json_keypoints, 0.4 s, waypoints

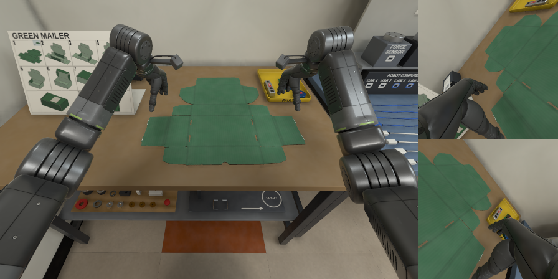R 703 -272 894, -8 -14 -99, 98 17 -11, 96, tips 15 -12 123, 21 106 124, 4 106 125, -13 107 122, -28 104 102. L 698 174 895, -9 14 -99, -98 15 11, 96, tips 15 12 123, 21 -106 124, 4 -106 125, -13 -107 122, -28 -104 102. Base. Head 0 37. Camera 166 0 1261, 69 0 -73, 0 -100 0
{"right": {"points": [713.4, -254.8, 1012.7, 646.4, -281.4, 900.6, 760.0, -261.8, 888.1], "thumb": [15.0, -12.0, 123.1], "index": [21.1, 105.7, 124.2], "middle": [4.0, 106.3, 125.3], "ring": [-12.5, 106.8, 121.6], "little": [-28.2, 104.4, 102.2]}, "left": {"points": [708.9, 157.1, 1013.2, 641.2, 182.5, 901.3, 755.1, 164.6, 888.4], "thumb": [15.0, 12.0, 123.1], "index": [21.1, -105.7, 124.2], "middle": [4.0, -106.2, 125.3], "ring": [-12.6, -106.9, 121.5], "little": [-28.2, -104.4, 102.2]}, "base": [0.0, 0.0, 0.000], "head": [0.001, 0.645]}

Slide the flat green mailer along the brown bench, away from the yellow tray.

{"right": {"points": [712.7, -254.7, 924.2, 645.9, -281.2, 812.0, 759.5, -261.6, 799.6], "thumb": [14.9, -11.9, 123.1], "index": [21.1, 105.6, 124.3], "middle": [3.9, 106.2, 125.3], "ring": [-12.6, 106.7, 121.6], "little": [-28.2, 104.3, 102.2]}, "left": {"points": [708.3, 157.6, 923.9, 640.7, 182.8, 811.8, 754.6, 165.0, 799.1]}, "base": [0.1, 0.0, 0.000]}
